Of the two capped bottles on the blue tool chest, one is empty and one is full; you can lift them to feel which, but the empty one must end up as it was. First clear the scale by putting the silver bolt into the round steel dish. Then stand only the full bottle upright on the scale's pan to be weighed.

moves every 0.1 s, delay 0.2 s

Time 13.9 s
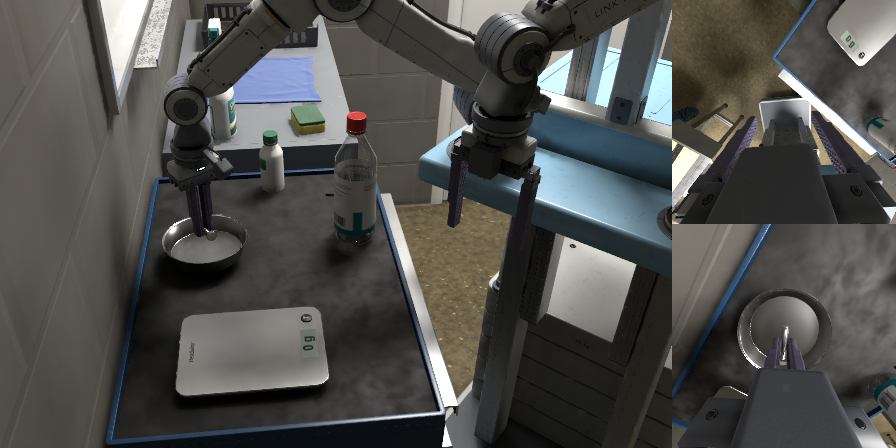C535 R440684505500600500578500563008e499578514 L546635437500600500422500562080e613549459

R500518500
R500514500
R500510500
R500506500
hold
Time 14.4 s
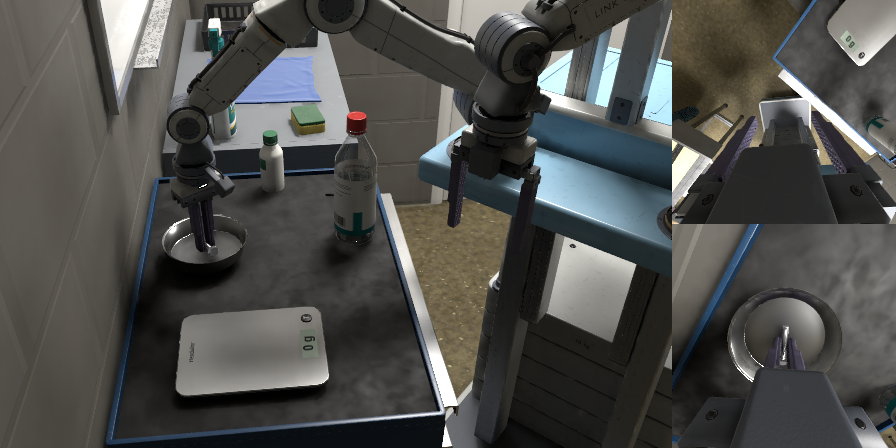C535 R440692505500600500578500563008e496582514 L546635437500600500422500562080e613549459

hold
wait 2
R500501500500500500540
R500501500500500500540
R500501500500500500540
R500500500499500500517
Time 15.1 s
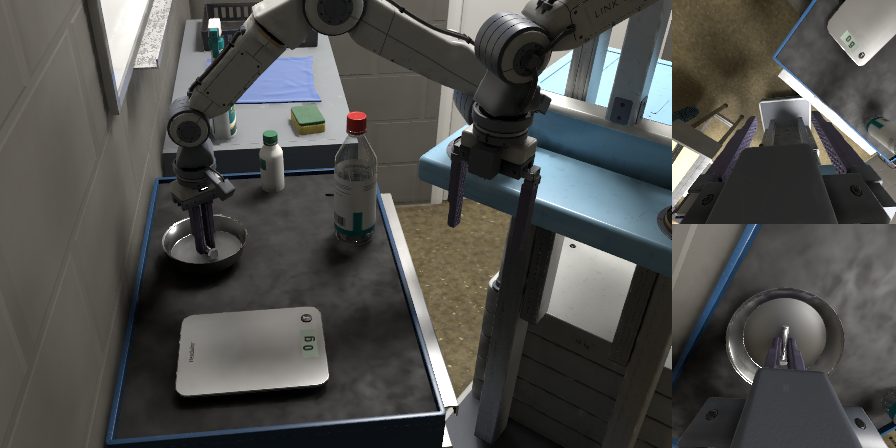C535 R440692505500600500578500563035e496582514 L546635437500600500422500562080e613549459

hold
R500500500500500500500
R501495500
R501488500
R502476503
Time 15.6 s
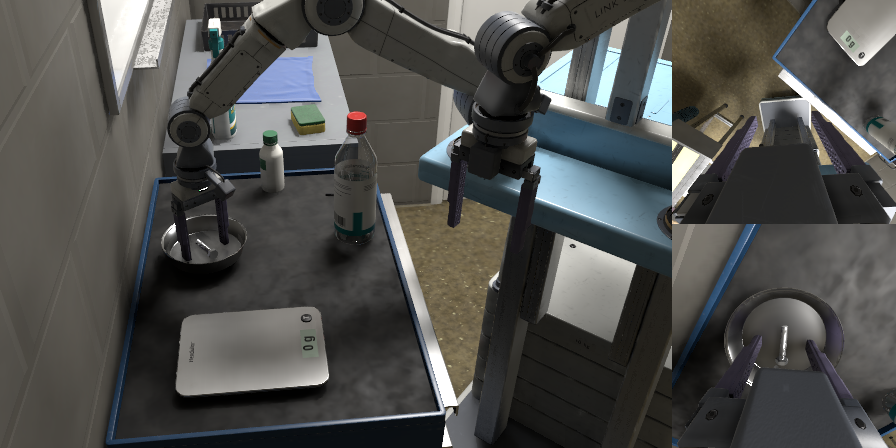C535 R440692505500600500578500563065e496582514 L546635437500600500422500562080e613549459

R504465507
R508456516501499501500
R514453525502497502500
R519456535503496503500
R524462542503495503500
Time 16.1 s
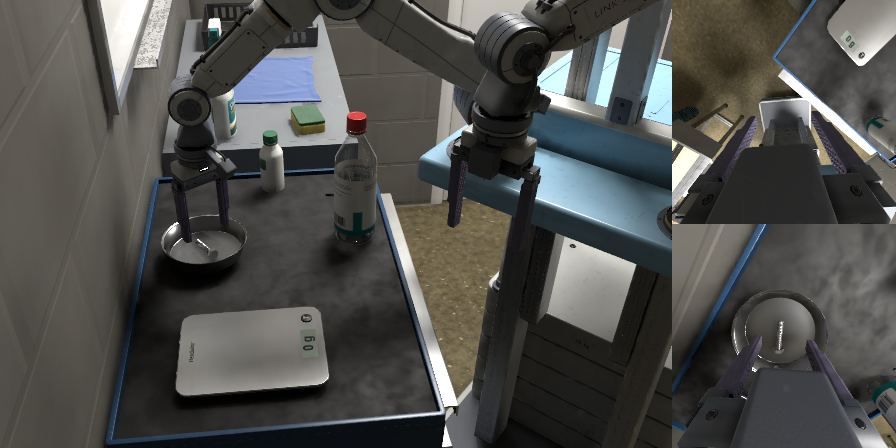C535 R442677510499600501577500564065e504572517 L546635437500600500422500562080e613549459

R526470548504496503500
R528476551504495503500
R528480553504495503500
R529481553504495503500
R529482553504496503500
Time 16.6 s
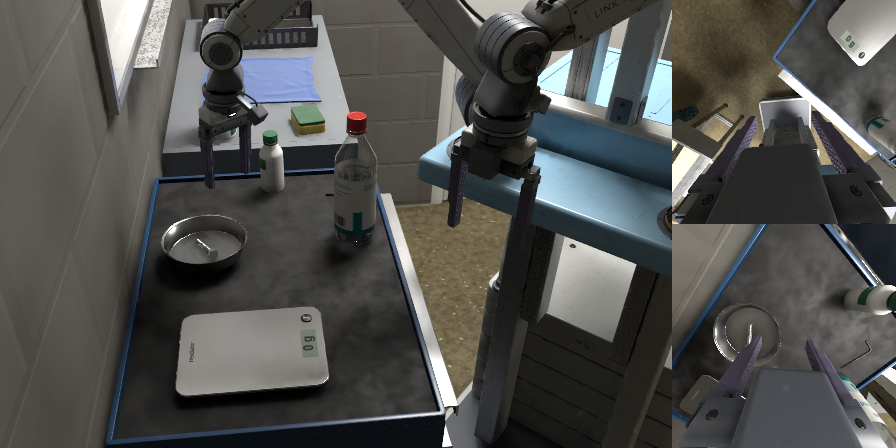C535 R452665528494600505572501569065e519559526 L546635437500600500422500562080e613549459

R529483553504495503500
R528488552504496502500
R525494549503496502500
R519502540503497501500
R511509527502498501500
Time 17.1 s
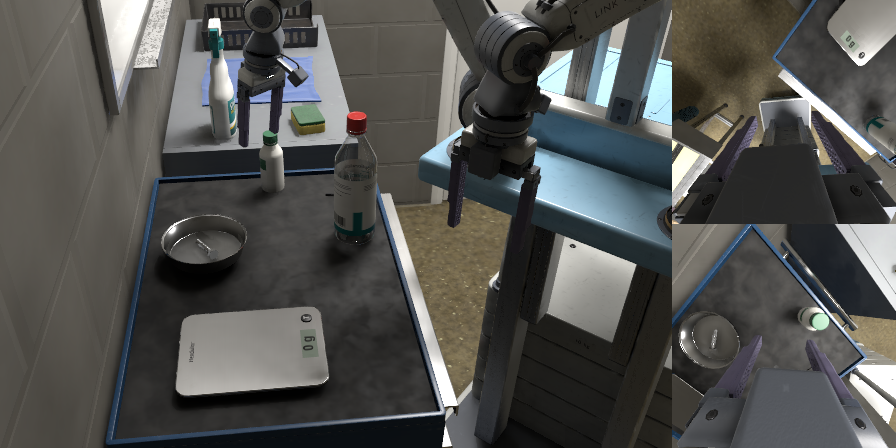C535 R464658552488599510567501574065e531553533 L546635437500600500422500562080e613549459

R505511515
hold
hold
hold
R500500500
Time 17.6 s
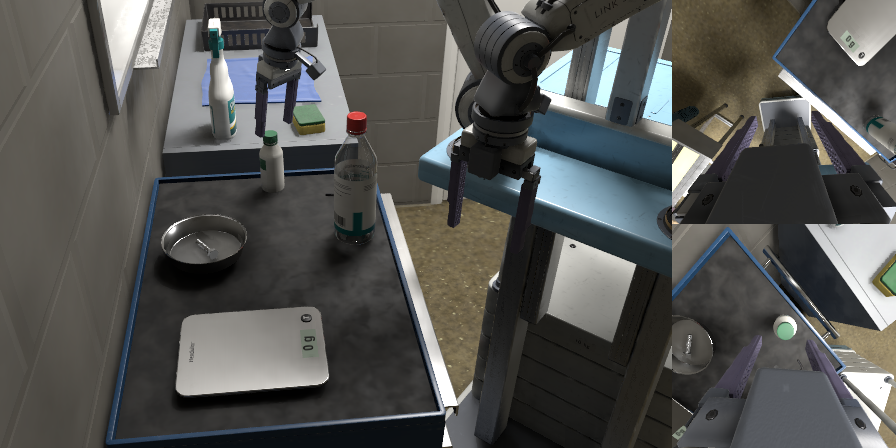C535 R468661561487599511565500576065e532553536 L546635437500600500422500562080e613549459

hold
R500504500500500500515
R499510501
R497519503
R496529504
R495536505
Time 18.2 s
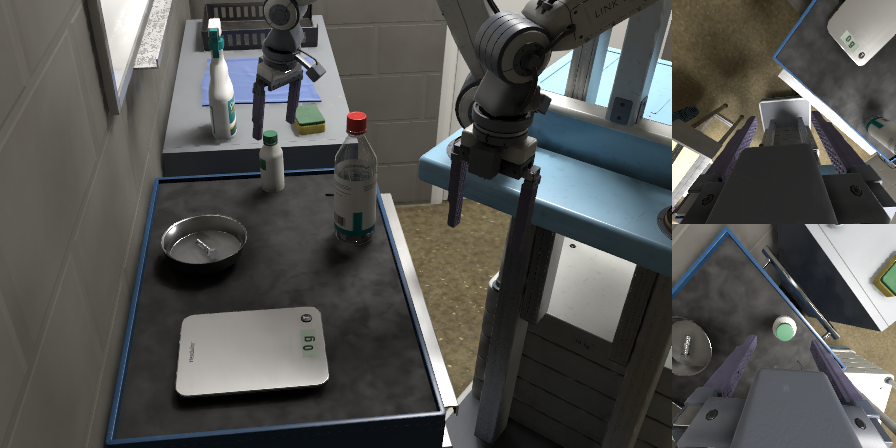C535 R468663561487598511565500576080e530554536 L546635437500600500422500562080e613549459

R495541505
R495539505
R496535504
R496528503
R497520502
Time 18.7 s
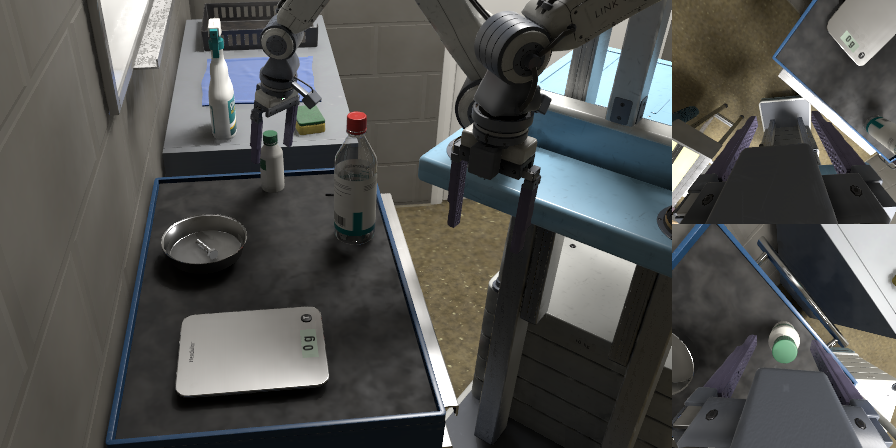C535 R466679563487599511565500576080e518561541 L546635437500600500422500562080e613549459

R498513502
hold
hold
hold
R501500500500500500460
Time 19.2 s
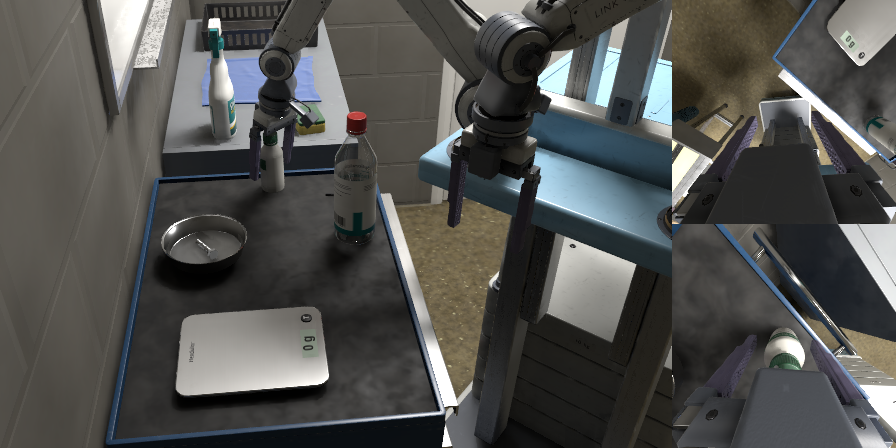C535 R464686564487598511565500576080e514564542 L546635437500600500422500562080e613549459

R500500500500500500460
R500500500500500500460
R500500500500500500460
R500500500500500500490
R500500500500500500490
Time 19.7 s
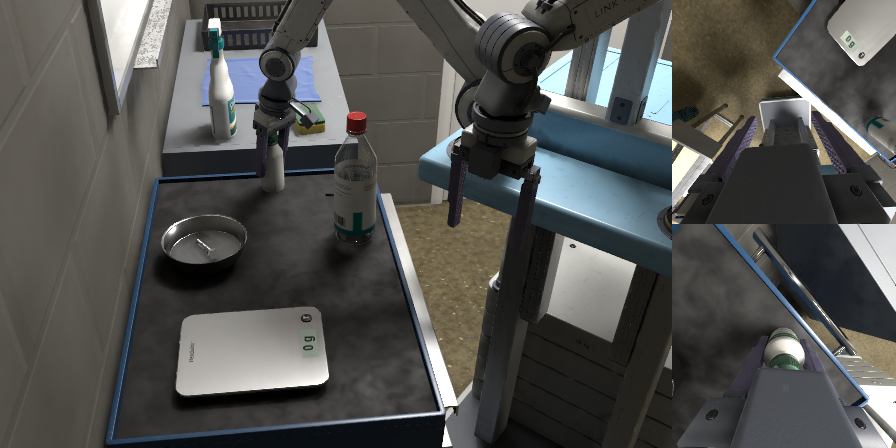C535 R464686564487598511565500576045e514564543 L546635437500600500422500562080e613549459

R500500500500500500490
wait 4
R500494500
R500488500
R500480500
R500476500
R500478500
R500482500
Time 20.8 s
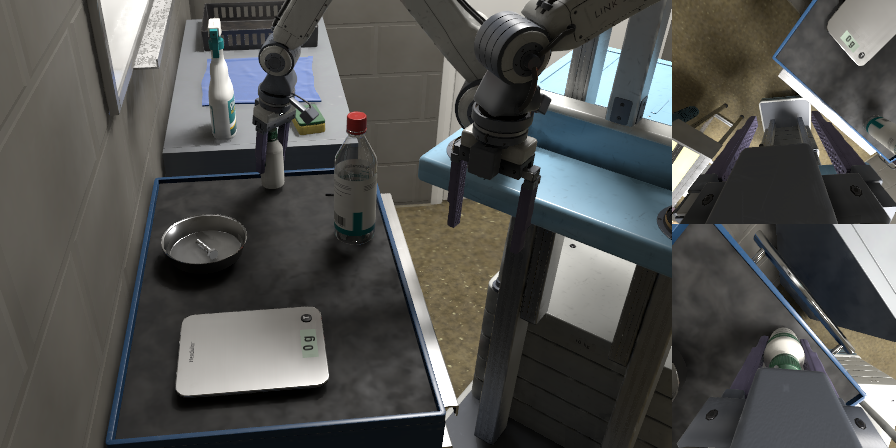C535 R465681564487599511565500576045e518562541 L546635437500600500422500562080e613549459

R500489500
hold
hold
hold
R500498492
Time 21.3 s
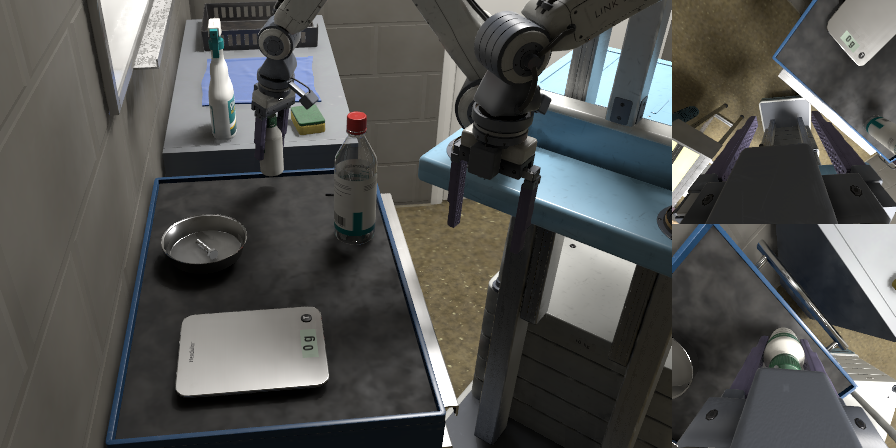C535 R464676564487599511565500576045e520560540 L546635437500600500422500562080e613549459

R499496482
R499493467
R498490456
R498489445
R498488440
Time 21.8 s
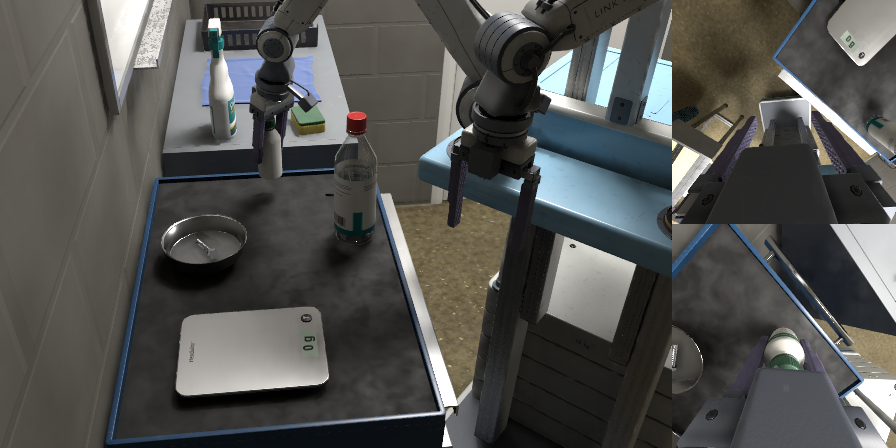C535 R464674552487598512565500576045e522558535 L546635437500600500422500562080e613549459

R498487437
R498487436
R497487436
R497487436
R497488436
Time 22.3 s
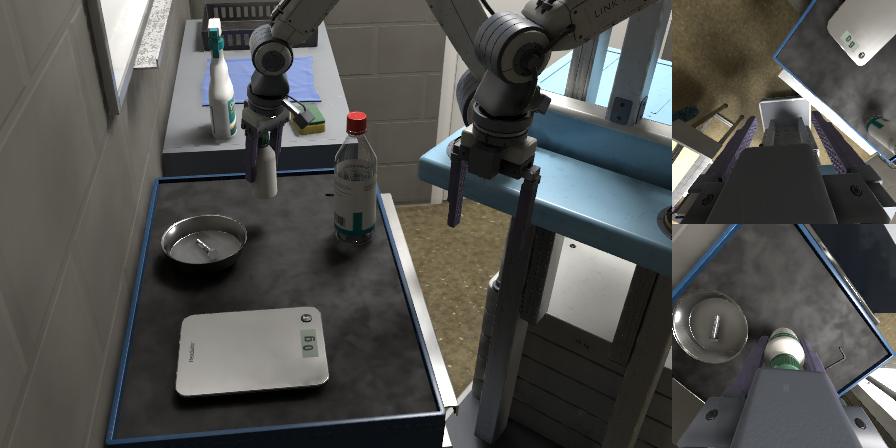C535 R463669527487598512565500576045e525555523 L546635437500600500422500562080e613549459

R497490435
R497495435
R497499435
R497503435
R497505435
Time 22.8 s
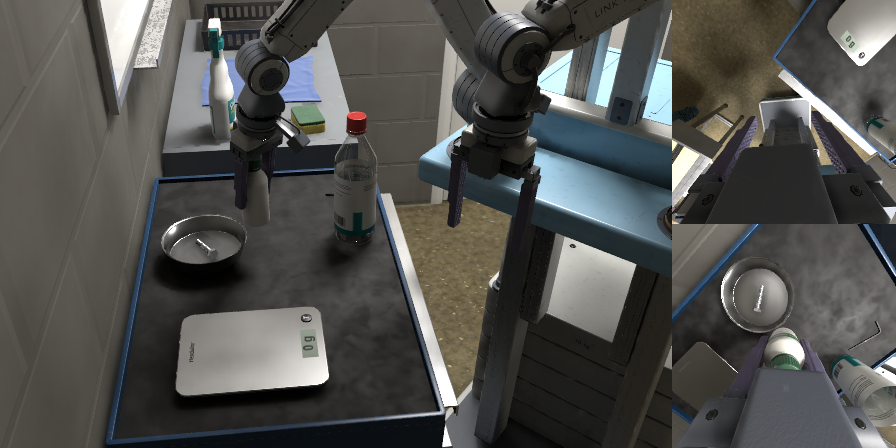C535 R463665499487598512565500576045e525557511 L546635437500600500422500562080e613549459

R498507435
R498507435
R497508436
R497508438
R498509442
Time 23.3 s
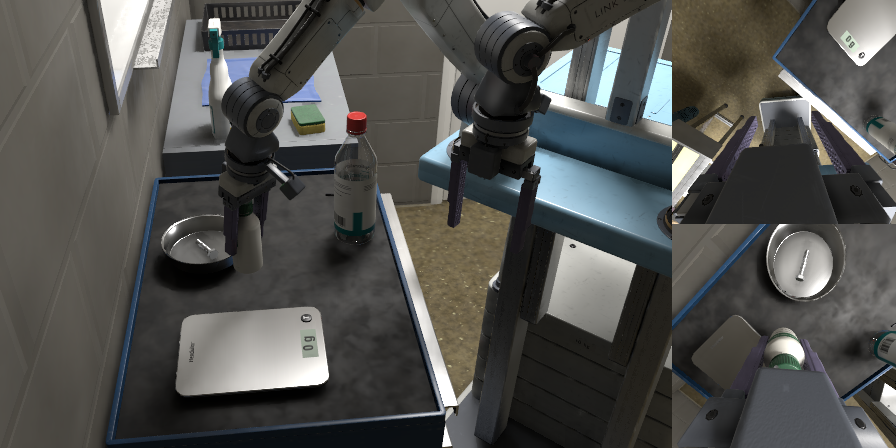C535 R462669467487598512565499576045e520564496 L546635437500600500422500562080e613549459

R498510447
R498514455
R498518464
R499521475
R500521483
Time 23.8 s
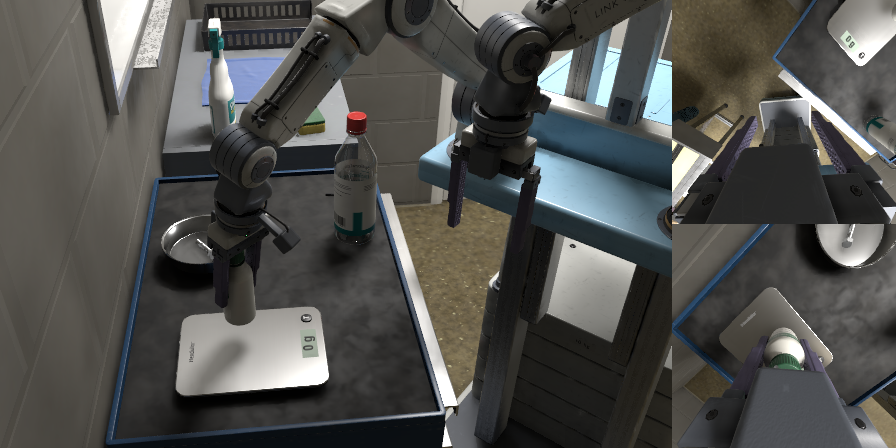C535 R461674448487598512565499576045e517575483 L546635437500600500422500562080e613549459

R500519491
R500515496
hold
R500503500
hold
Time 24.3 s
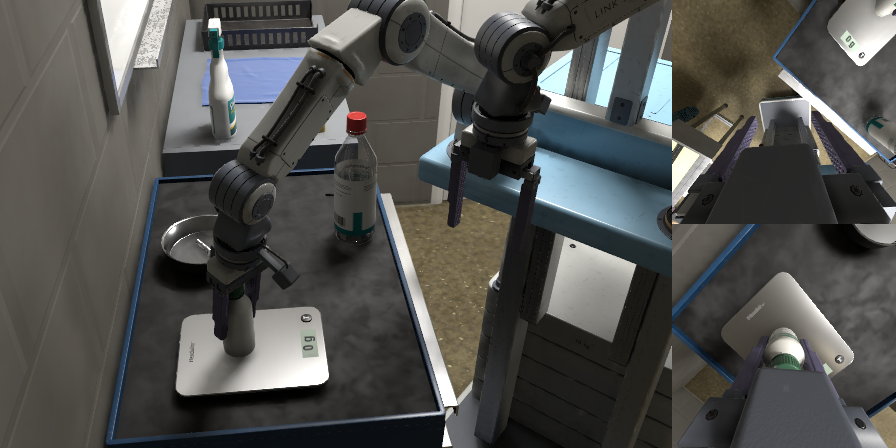C535 R461682443487598511565500576045e515580479 L546635437500600500422500562080e613549459

hold
R500501500500500500535
hold
hold
hold
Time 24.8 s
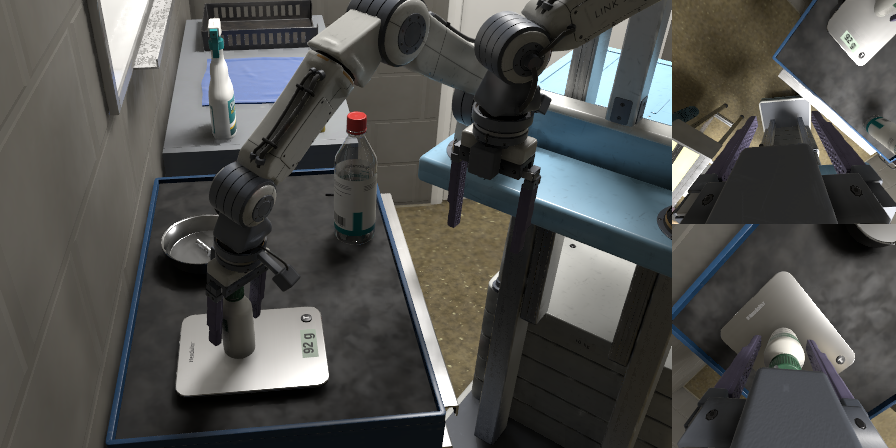C535 R461682443487598511565500576080e515580479 L546635437500600500422500562080e613549459

R501495500
R502488499
R503477497
R505465495
R506453494
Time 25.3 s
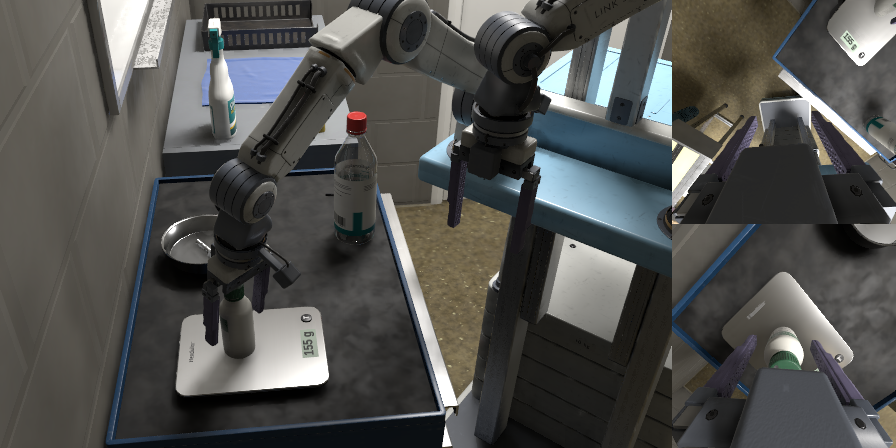C535 R462677443487598511565500576080e516578480 L546635437500600500422500562080e613549459

R508445494
R514443500
R522446508
R529455517
R532465522
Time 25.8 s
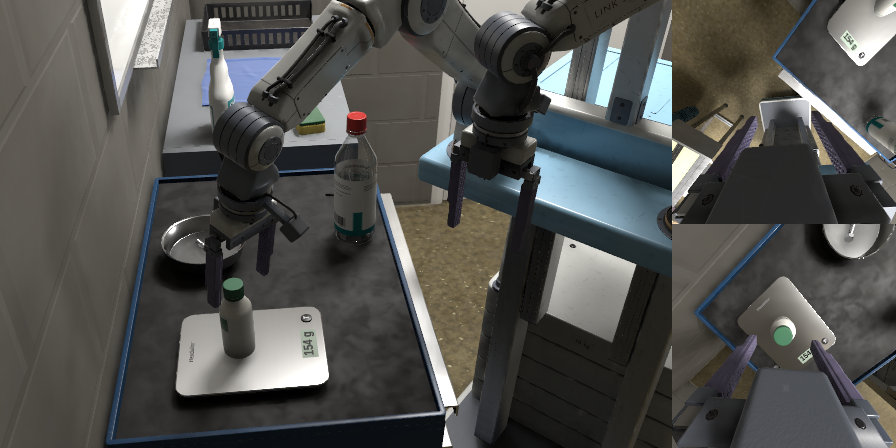C535 R468654443487598511565500576080e524568485 L546635437500600500422500562080e613549459

R529475522
R523482518
R515489512
hold
hold
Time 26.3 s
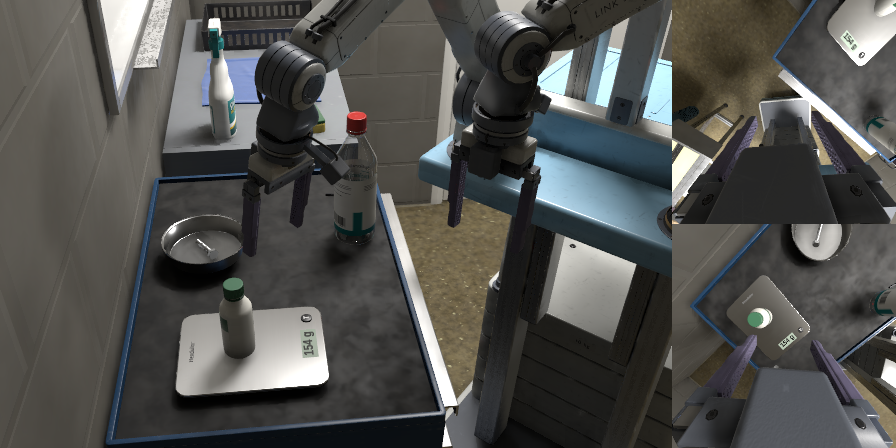C535 R478644451487598511565500576080e534558494 L546635437500600500422500562080e613549459

hold
hold
hold
hold
hold
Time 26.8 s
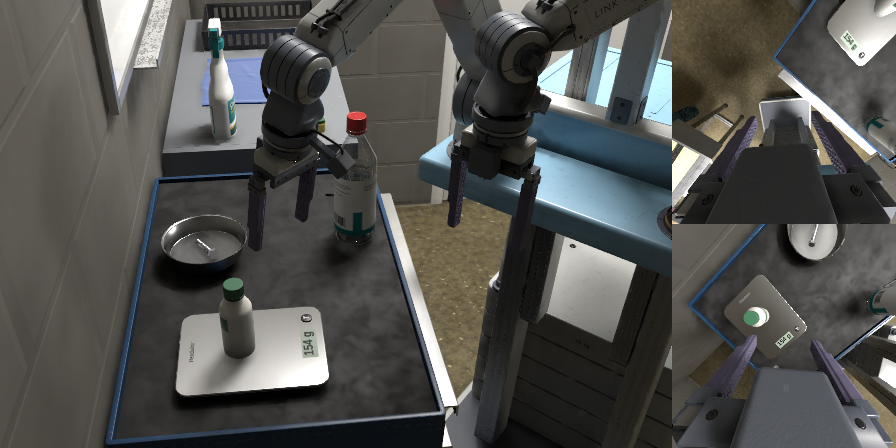C535 R478644451487598511565500576080e534557494 L546635437500600500422500562080e613549459

hold
hold
hold
hold
hold
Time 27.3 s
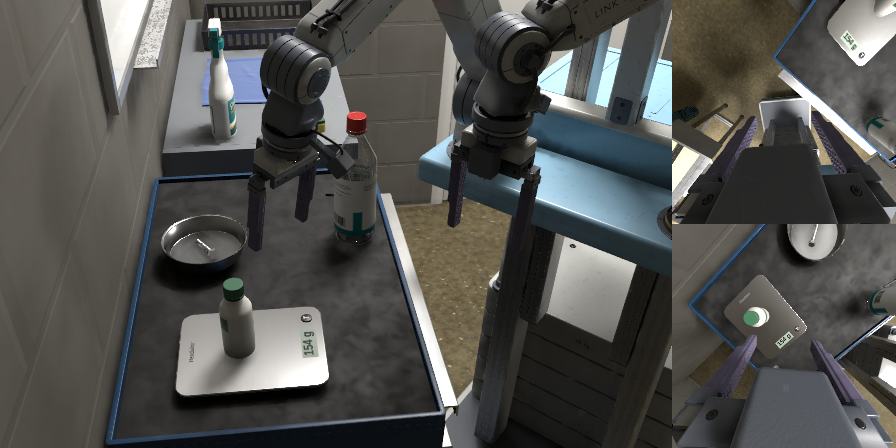C535 R478644451487598511565500576080e534557494 L546635437500600500422500562080e613549459

done
